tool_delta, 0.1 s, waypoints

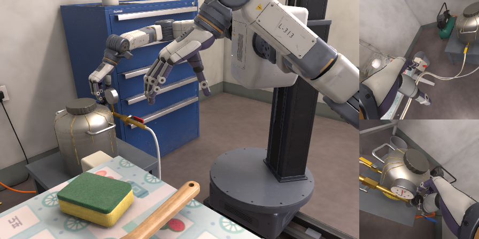R -322 397 1103, 0 100 0, -75 0 -67, 5, tips 1 32 124, 25 60 125, 7 44 72, -10 41 65, -22 39 58. L -8 202 575, 0 100 0, 99 0 13, 96, tips 15 12 123, 21 -106 124, 4 -106 125, -13 -107 122, -28 -104 102. Base. Camera 621, -2 42 91, 100 4 0

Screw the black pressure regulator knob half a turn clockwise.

R499499500500500500495t515506498i492496498m500500500r500500501l500500500 B500500500
